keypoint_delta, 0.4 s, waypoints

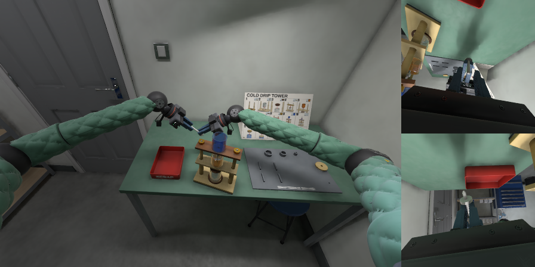R -2 517 636, -84 55 2, 8 15 -99, 7. L -52 471 624, 64 75 17, -8 -15 99, 26. Base. Camera 686, 0 64 77, 100 0 0

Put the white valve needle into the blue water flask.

R500500500501501495500499504 L508509502500501501500501501 B500500500
